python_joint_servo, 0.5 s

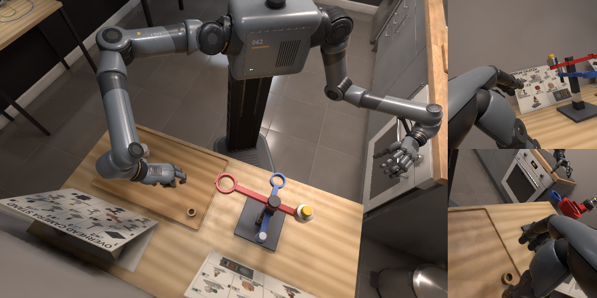R joints 31 97 -43 96 136 -74 -92, 450 -425 218, 0 0 -100, -1 100 0, 75, tips 16 1 124, 28 92 125, 6 92 124, -13 40 66. L joints 6 19 39 95 94 -96 -43, 494 353 208, 15 -73 -67, -68 41 -60, 96, tips 17 13 122, 29 -106 123, 6 -107 125, -18 -107 121. Torso joints 744. Base. Camera 795 -291 976, -50 9 -86, 16 99 1
right.servo_j([0.544, 1.693, -0.750, 1.670, 2.370, -1.291, -1.603])
right.gripper.move(0.075)
right.move_thumb(0.016, 0.001, 0.124)
right.move_index(0.028, 0.092, 0.125)
right.move_middle(0.006, 0.092, 0.124)
right.move_ring(-0.013, 0.040, 0.066)
left.servo_j([0.113, 0.333, 0.674, 1.660, 1.635, -1.676, -0.743])
left.gripper.move(0.096)
left.move_thumb(0.017, 0.013, 0.122)
left.move_index(0.029, -0.106, 0.123)
left.move_middle(0.006, -0.107, 0.125)
left.move_ring(-0.018, -0.107, 0.121)
torso.move(0.744)
base.move(0.000, 0.000, 0.000)

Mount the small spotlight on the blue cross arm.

right.servo_j([0.321, 1.878, -0.809, 1.664, 2.542, -1.279, -2.004])
